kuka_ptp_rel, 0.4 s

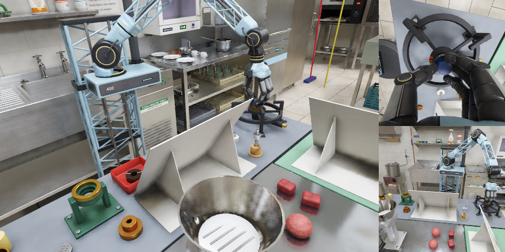R joints -65 47 -35 92 32 48 6, 627 486 126, 7 2 -100, 98 20 8, 31, tips 0 -21 175, 30 14 175, 0 33 179, -30 15 175. Torso joints 579. Camera 1333 -410 587, -72 50 -48, 59 80 -5

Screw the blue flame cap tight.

PTP_REL {A1 -5.31, A2 4.77, A3 -8.80, A4 -2.63, A5 5.46, A6 5.73, A7 35.42}
GRIP(15.7)
